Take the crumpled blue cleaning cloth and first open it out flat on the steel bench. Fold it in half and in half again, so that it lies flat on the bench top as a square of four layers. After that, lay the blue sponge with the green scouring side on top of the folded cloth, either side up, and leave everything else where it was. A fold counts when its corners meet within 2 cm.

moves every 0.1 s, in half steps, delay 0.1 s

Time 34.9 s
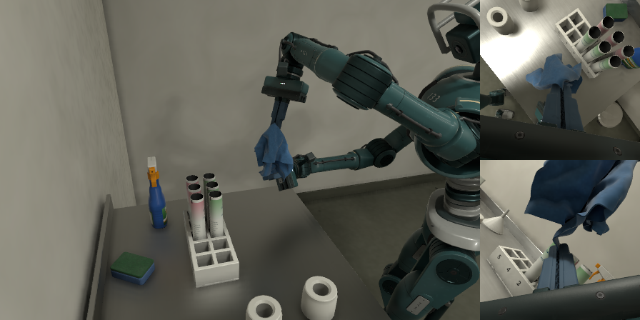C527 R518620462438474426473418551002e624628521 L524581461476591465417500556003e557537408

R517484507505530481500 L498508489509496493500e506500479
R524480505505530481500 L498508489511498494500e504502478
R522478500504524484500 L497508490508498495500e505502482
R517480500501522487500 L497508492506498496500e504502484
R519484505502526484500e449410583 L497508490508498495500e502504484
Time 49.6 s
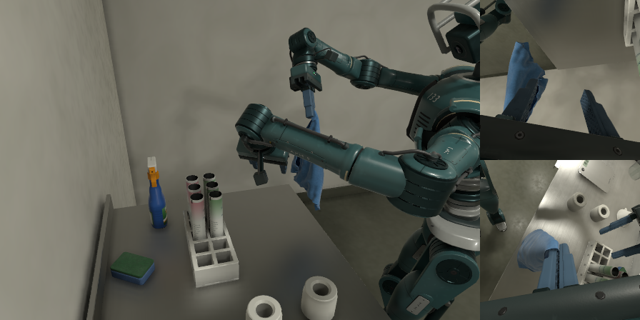C527 R548577469508581442445455430002e604562534 L520597438521577561406500534061e572567367

hold
hold
hold
hold
hold
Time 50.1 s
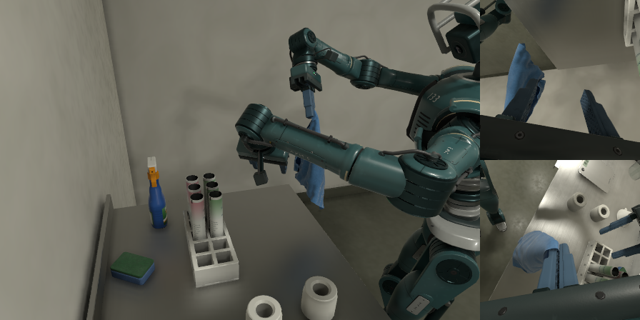C527 R548577469508581442445455430002e604562534 L520597438521577561406500534061e572567367

hold
hold
hold
hold
hold
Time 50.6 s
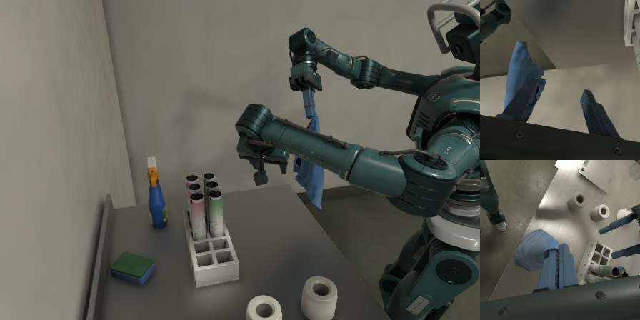C527 R548577469508581442445455430002e604562534 L520597438521577561406500534061e572567367

hold
hold
hold
hold
hold
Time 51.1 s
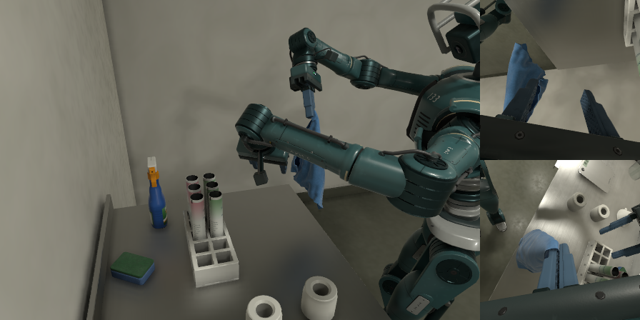C527 R548577469508581442445455430002e604562534 L520597438521577561406500534061e572567367

hold
hold
hold
hold
hold
